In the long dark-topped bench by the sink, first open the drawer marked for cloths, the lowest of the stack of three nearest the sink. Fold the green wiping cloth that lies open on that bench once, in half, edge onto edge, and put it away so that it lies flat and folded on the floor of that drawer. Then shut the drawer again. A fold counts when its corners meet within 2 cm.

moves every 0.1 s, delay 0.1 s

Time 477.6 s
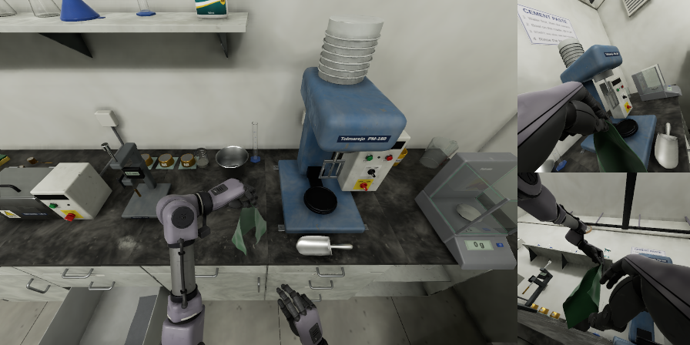C545 R518676290444522580500404526055t515512624i524581625m505582625r489540566l473538559e561656176 L496625339559579517441557443000t511453624i521450625m505445627r488457555l472460551e461642251 E500546

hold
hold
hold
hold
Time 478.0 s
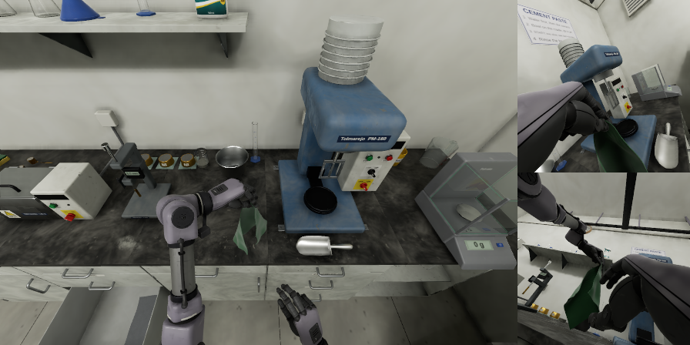C545 R518676290444522580500404526055t515512624i524581625m505582625r489540566l473538559e561656176 L496625339559579517441557443000t511453624i521450625m505445627r488457555l472460551e461642251 E500546

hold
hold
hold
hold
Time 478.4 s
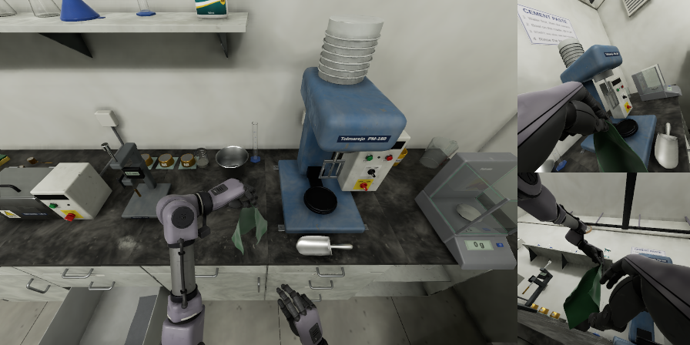C545 R518676290444522580500404526055t515512624i524581625m505582625r489540566l473538559e561656176 L496625339559579517441557443000t511453624i521450625m505445627r488457555l472460551e461642251 E500546

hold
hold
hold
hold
